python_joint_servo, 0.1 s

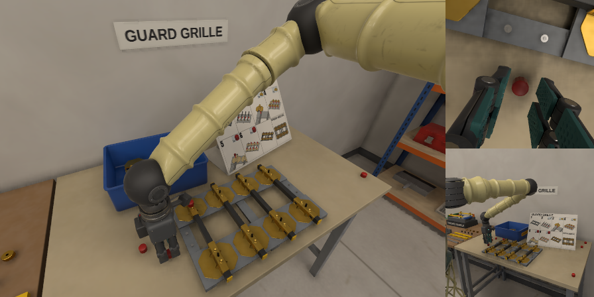R joints 94 55 55 116 77 61 14, 606 -277 44, 0 0 -100, -76 65 0, 32. Torso joints 750. Base. Camera 374 -73 555, 30 -75 -58, -92 -38 1
arm.servo_j([1.632, 0.968, 0.967, 2.030, 1.341, 1.066, 0.247])
arm.gripper.move(0.032)
torso.move(0.750)
base.move(0.000, 0.000, 0.000)

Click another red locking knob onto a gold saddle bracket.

arm.servo_j([1.602, 0.967, 0.979, 2.019, 1.322, 1.057, 0.249])
torso.move(0.752)
